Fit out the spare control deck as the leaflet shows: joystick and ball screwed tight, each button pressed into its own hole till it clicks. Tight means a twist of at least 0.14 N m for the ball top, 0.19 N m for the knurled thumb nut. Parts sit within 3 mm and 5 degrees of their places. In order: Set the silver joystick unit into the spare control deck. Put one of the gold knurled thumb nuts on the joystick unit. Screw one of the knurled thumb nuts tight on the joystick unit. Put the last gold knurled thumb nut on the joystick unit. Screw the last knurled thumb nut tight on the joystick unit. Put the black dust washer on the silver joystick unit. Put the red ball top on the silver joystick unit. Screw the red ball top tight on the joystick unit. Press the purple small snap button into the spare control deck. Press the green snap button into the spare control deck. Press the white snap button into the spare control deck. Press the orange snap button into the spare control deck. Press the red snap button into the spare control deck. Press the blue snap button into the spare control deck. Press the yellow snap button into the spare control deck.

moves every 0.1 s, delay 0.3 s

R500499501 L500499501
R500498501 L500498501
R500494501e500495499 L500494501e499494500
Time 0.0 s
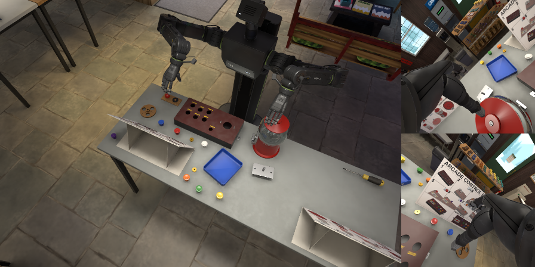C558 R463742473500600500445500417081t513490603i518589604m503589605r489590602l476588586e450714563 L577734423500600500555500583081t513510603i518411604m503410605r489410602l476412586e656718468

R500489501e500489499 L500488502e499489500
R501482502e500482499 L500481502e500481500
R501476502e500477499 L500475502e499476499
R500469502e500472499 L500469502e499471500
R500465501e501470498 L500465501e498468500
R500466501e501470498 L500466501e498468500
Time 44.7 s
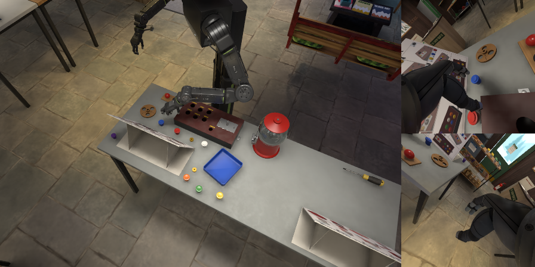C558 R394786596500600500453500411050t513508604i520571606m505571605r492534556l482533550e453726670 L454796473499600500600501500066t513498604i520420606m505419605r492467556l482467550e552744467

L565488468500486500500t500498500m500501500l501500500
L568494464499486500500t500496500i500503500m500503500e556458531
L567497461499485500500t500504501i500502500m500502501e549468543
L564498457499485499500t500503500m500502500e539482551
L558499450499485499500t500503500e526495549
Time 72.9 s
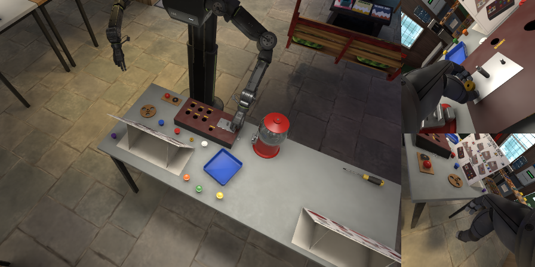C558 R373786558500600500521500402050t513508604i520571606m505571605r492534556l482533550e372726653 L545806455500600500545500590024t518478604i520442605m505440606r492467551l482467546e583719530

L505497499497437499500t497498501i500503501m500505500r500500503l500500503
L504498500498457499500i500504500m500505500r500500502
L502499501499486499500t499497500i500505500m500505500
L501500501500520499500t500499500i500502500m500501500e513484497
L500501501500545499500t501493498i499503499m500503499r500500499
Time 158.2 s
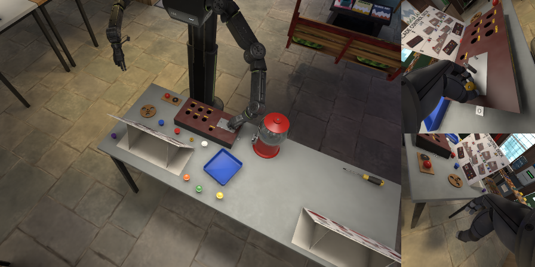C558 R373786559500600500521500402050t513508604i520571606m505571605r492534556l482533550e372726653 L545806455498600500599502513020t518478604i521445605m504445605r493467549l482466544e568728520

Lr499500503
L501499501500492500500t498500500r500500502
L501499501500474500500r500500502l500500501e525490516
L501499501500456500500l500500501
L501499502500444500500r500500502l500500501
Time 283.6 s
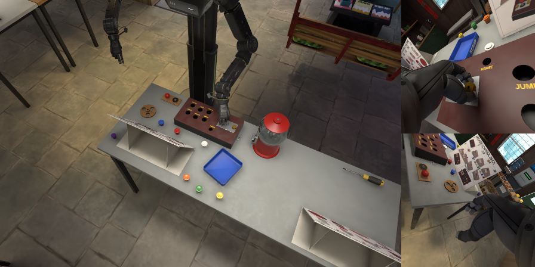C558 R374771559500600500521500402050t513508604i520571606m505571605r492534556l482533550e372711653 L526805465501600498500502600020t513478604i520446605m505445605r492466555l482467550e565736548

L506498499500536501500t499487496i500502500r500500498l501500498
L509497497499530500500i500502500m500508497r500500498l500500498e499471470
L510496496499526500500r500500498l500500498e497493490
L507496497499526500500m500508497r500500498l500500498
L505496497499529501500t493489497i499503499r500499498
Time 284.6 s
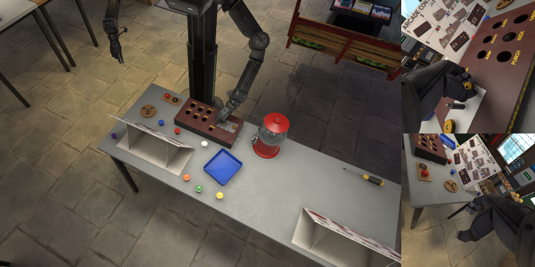C558 R373771559500600500521500402050t513508604i520571606m505571605r492534556l482533550e372711653 L526806466500600500587500549013t518473604i520448604m506445606r492466548l482466544e572717528

L502498497500465500500t498502500i500499499m500499499
L502498499500456500500t497502500m500498499e526481508
R501499501 L500498500499460501500t497503500i499499500m500497500
L500498501499468502500m500497500
L500499501499473502500
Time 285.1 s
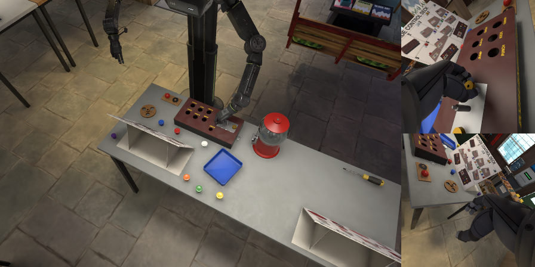C558 R373771559500600500521500402050t513508604i520571606m505571605r492534556l482533550e372711653 L527806465500600500595500531019t521475604i521445605m505444606r492467549l482467545e569719527

L499499502500475502500i499501499
L497499503500475502500t500499500
L496498502500469502500i500502499
L497499501499461501500i500501500
L502498499498452499500i501500501
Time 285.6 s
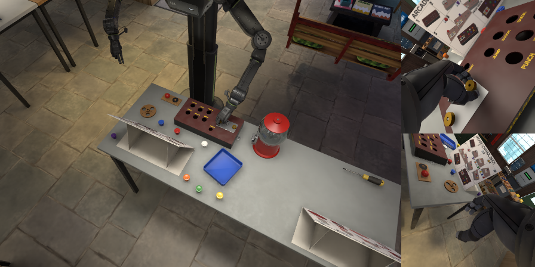C558 R373771558500600500521500402050t513508604i520571606m505571605r492534556l482533550e372711653 L527806464500600499572501570024t518478604i520443605m506440606r492467549l482467545e574712526

L506498498498442498500t498501500i500498501r500500502l500500501
L509498498498434498500t496502501i500497501r499499504
L508499499499429499500t496503501l500500501
L506499500499433499500r500500503l500500501
L504500502499452499500t498501500r500500502l500500501
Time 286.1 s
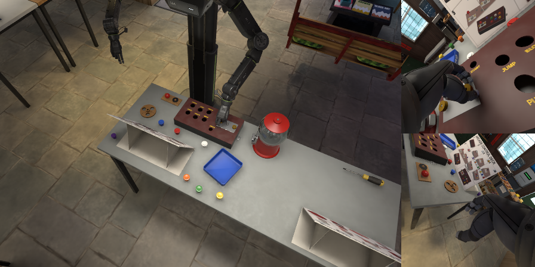C558 R374771559500600500521500402050t513508604i520571606m505571605r492534556l482533550e372711653 L524805465499600500530501595023t518478604i520444605m506440606r492467549l482467545e572726539

L502500503499472498500r500500502l500500501
Ll500500501
Ll500500501
Li500499500r500500501l500500501
Ll500500501
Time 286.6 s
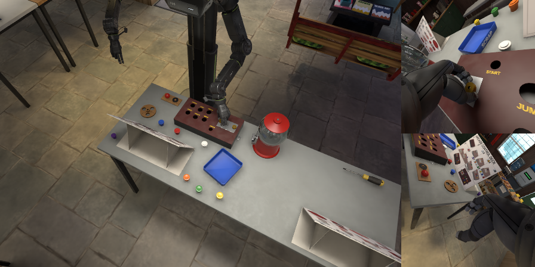C558 R373771559500600500521500402050t513508604i520571606m505571605r492534556l482533550e372711653 L526805464500600498458502591027t513481605i520441605m506440606r492466554l482467547e554742550

L500500500500501500500t500496500i500504500m500505500l501501502
L500499500500503500500t500496499i500502499m500502499
L500499501500511500500t500499500i500501500m500501500
L500499501500529500500i500504500m500505500
L501500500500548500500i500503500m500505500e547470488
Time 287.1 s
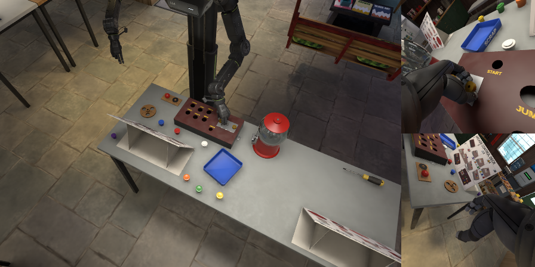C558 R373771559500600500521500402050t513508604i520571606m505571605r492534556l482533550e372711653 L526805465501600498454502589024t513479605i520443605m506443606r492466556l482467549e553743550

L501500501501561500500i500505500
L501500502501565501500t500495499i500500499m500501499
L502499502501559501500t500488497i500502499m499503498r500500498l500499499
L503499502500551502500t500484496i499504499m499507497l500500498
L503498501500545502500t500487496r500500497l501500498
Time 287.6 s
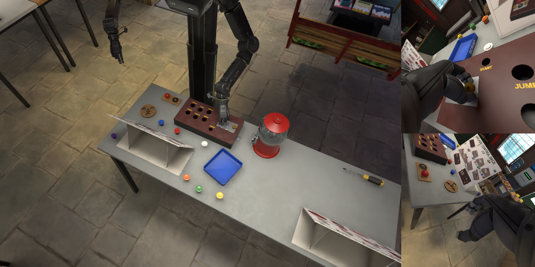C558 R373771559500600500521500402050t513508604i520571606m505571605r492534556l482533550e372711653 L525805464501600498502502600021t514480605i520447605m506446606r492466556l482468550e564736547

L505497500500538501500t499488497i500504499m500508497l501500498
L508497498499530500500t499488497i500503499m500508497r500500498l501500498
L510497496499525500500r500500498l500500498
L508496496498523500500t497489497m500508497r500500498l500500498
L506496497499523500500
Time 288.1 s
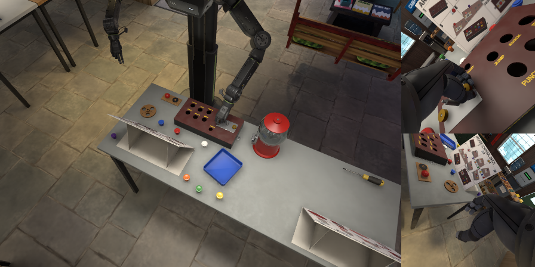C558 R374771559500600500521500402050t513508604i520571606m505571605r492534556l482533550e372711653 L524806466499600500563501577013t514474604i519451604m505447605r492466553l483467547e574717530

L504497497499523501500t492491497i499504499m500509497r500500498l500499498
L504497496499532501500
L504498496499545501500t493492497
L503497497499544501500t495496499i500502499m500505498
L503497496499529502500t499500500i500501500m499500500r500500501l500501501
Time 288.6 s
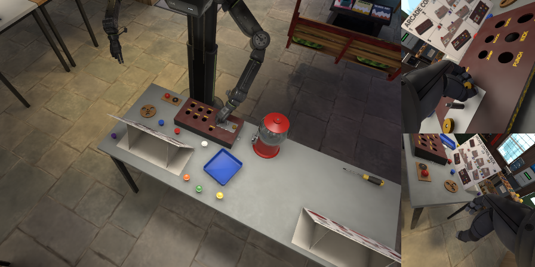C558 R373771559500600500521500402050t513508604i520571606m505571605r492534556l482533550e372711653 L526806466500600500584500555012t519472604i520449604m505445606r492466550l482467544e573714526

L502498497500500501500t499501500i500499500m500499500
L502498497500470500500t499502500m500499500
L502499499500457500500t497502500i499499500m500498500
L501498500499459501500t497502500i499499499m500497499
L500498501499467501500t495504500i499497499m500495499r500500502l500500501
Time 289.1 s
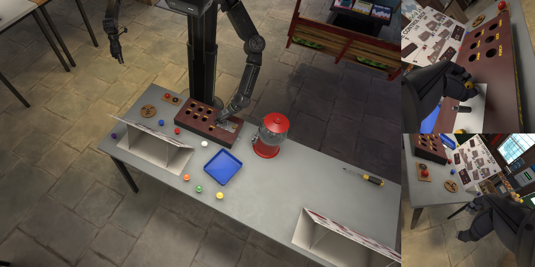C558 R373771558500600500521500402050t513508604i520571606m505571605r492534556l482533550e372711653 L526806465499600500597501522017t521474604i520446605m505444606r492466550l482467545e567719525

L500498500499473501500t494505500i499497499m500497499r500500503
L499499501499477501500i500497500m500499500r500500503l500500503
L498499502499478502500r500499503
L497499503500477502500i500500501r500500502
L496499503500469502500t499500500r500500502l500500501
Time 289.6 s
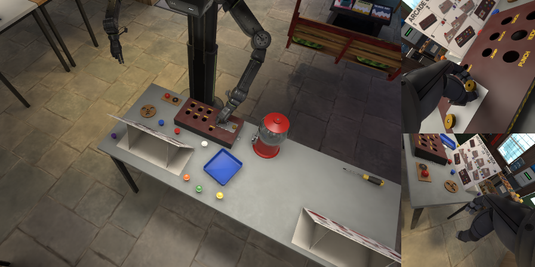C558 R373771559500600500521500402050t513508604i520571606m505571605r492534556l482533550e372711653 L527806464500600499576500565027t515480604i519441605m505439605r492467552l482467546e574713526

L499499501499461501500i500501500l500500501
L503498498498451499500l500500502e485557555
L508498497498442499500
L509498498499434498500
L509499499499429498500
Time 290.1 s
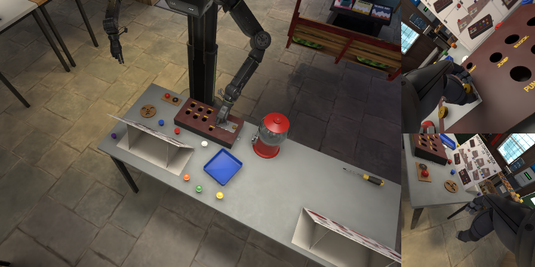C558 R373771559500600500521500402050t513508604i520571606m505571605r492534556l482533550e372711653 L524806466498600500548501588028t513481604i520441605m505440605r492466555l482467548e575718532

L506499501499436498500t500497500i500504500m500505500
Lt500496500
L502500503499486499500t500501500i500504500m500505500
L502500502500520499500t500501500
L501500501500545500500t500496499m500502499r500500499e544471488
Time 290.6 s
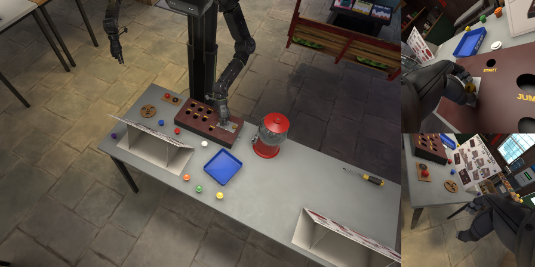C558 R373771559500600500521500402050t513508604i520571606m505571605r492534556l482533550e372711653 L526805464500600499469501595025t513480604i520443605m505442605r492466555l482467550e559739549

L500500501500561500500t501489498i499504499m500505498r500500498l501499498
L500500502500565500500t501484496i499506498m500506497r500500497
L501499502500559501500
L501499501501551501500i500505499m500507498r500500498l500500498
L501498501501544501500m500508497r500500498l500500498
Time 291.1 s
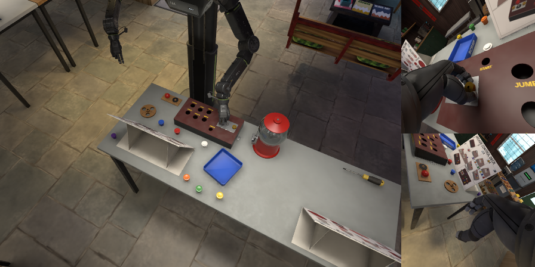C558 R374771559500600500521500402050t513508604i520571606m505571605r492534556l482533550e372711653 L526805465501600498503502600019t513478604i519447605m505446605r492466554l482467549e564736548

L504498500500537501500i500503499r500500498
L508497499499530500500r500500498l500500498e500464464
L509496496499526500500i500502499r500500498
L507496496499524500500m500508497r500500498l500499498
L505496497499525501500t496490498m499509497r500499498
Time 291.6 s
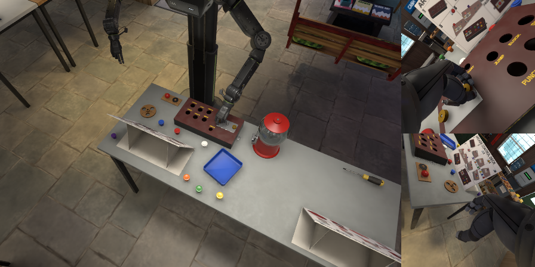C558 R374771559500600500521500402050t513508604i520571606m505571605r492534556l482533550e372711653 L524806466499600500564501577014t514476603i519451603m505447605r492466551l482466546e574716530

L504497497499528501500t493491498i499504499
L504497497499540501500m499510496l500499499
L503497496499548501500t494494498i499503499m500507497
L502497496499538502500t498499499i500501499m500502499
L502497496499516502500t500501500i500501500m501500500l500501501
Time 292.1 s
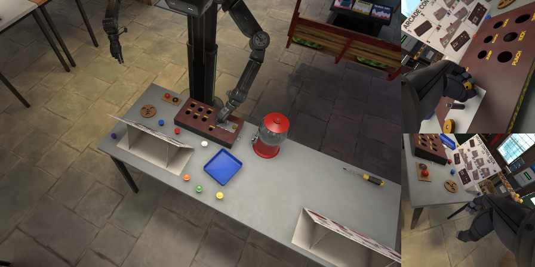C558 R373771559500600500521500402050t513508604i520571606m505571605r492534556l482533550e372711653 L526806466500600500586500551013t519473604i520449604m505445606r492466548l482465544e573715527

L502498497500484501500t499501500i500500499m500499500
L502499498500462500500t498502500i500499500m500499500
L502499499500457500500m500498500
L501498500499463501500t498503500i499499500m500497500e518481501
L500498500499471502500i499500499m500496500
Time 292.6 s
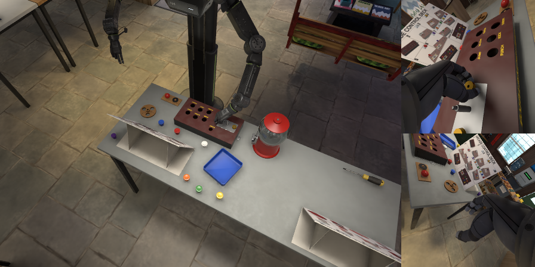C558 R373771558500600500521500402050t513508604i520571606m505571605r492534556l482533550e372711653 L527806465499600500596501528018t520476604i521446605m505444606r492466548l482466544e567719525

L500498501499476501500i499501499m500498500
L500499502499478501500t501500500
L498498503499480501500t500499500
L497498503500477502500
L497498502500469502500
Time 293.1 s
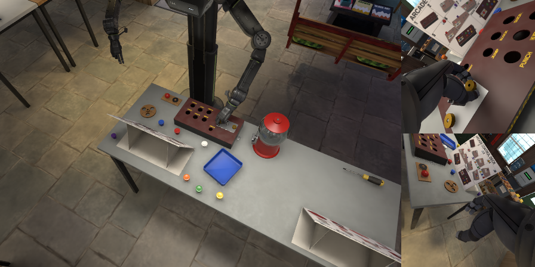C558 R373771559500600500521500402050t513508604i520571606m505571605r492534556l482533550e372711653 L527806464500600499575500567024t518479604i521444604m505440606r492466548l482466544e574713526

L500499500499460501500t499500500r500500501l500500501
L503499498498451499500t497502501i500498501l501501502
L507498497498442499500t496502501i500497501r500501505l501502503
L508498498499434498500t496502501i500497501r500501504
L507498499499429499500t497501500l500501502e445554534
